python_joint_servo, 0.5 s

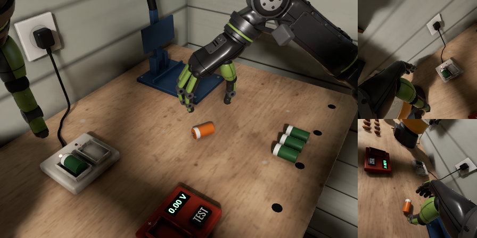R joints 51 55 -22 99 85 -91 -20, 485 -301 977, 0 0 -100, 65 76 0, 66, tips 15 7 124, 21 87 126, 4 87 125, -12 88 122, -27 87 110. L joints 109 16 -79 77 72 -92 60, 569 26 1128, 0 0 -100, -100 0 0, 96, tips 15 12 123, 21 -106 124, 4 -106 125, -13 -107 122, -28 -104 102. Torso joints 358. Camera 235 132 1337, 47 -62 -63, -81 -59 -3
right.servo_j([0.885, 0.955, -0.381, 1.734, 1.480, -1.585, -0.346])
right.gripper.move(0.066)
right.move_thumb(0.015, 0.007, 0.124)
right.move_index(0.021, 0.087, 0.126)
right.move_middle(0.004, 0.087, 0.125)
right.move_ring(-0.012, 0.088, 0.122)
right.move_little(-0.027, 0.087, 0.110)
left.servo_j([1.906, 0.271, -1.374, 1.345, 1.254, -1.608, 1.038])
left.gripper.move(0.096)
left.move_thumb(0.015, 0.012, 0.123)
left.move_index(0.021, -0.106, 0.124)
left.move_middle(0.004, -0.106, 0.125)
left.move_ring(-0.013, -0.107, 0.122)
left.move_little(-0.028, -0.104, 0.102)
torso.move(0.358)

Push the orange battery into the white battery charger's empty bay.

right.servo_j([0.868, 0.903, -0.413, 1.626, 1.525, -1.593, -0.595])
right.move_thumb(0.015, 0.006, 0.124)
right.move_index(0.021, 0.088, 0.126)
right.move_little(-0.028, 0.089, 0.109)
